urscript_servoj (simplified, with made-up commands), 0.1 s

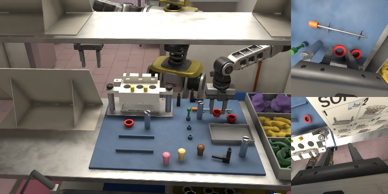R joints 119 37 -109 85 -67 92 24, 491 -201 1111, 0 0 -100, 34 -94 0, 54. L joints 101 74 -111 118 -92 79 -116, 368 319 934, 0 0 -100, -34 94 0, 39. Torso joints 433. Base. Camera 1380 448 1637, -77 -35 -54, -40 91 -2
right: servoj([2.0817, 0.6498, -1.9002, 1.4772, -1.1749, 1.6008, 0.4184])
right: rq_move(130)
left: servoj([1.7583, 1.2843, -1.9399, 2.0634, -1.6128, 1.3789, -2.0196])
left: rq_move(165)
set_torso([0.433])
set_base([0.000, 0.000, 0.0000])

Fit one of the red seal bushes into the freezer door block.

left: servoj([1.7959, 1.2829, -1.9037, 2.0748, -1.5699, 1.4393, -2.0118])
left: rq_move(179)
set_base([0.000, 0.000, -0.0003])
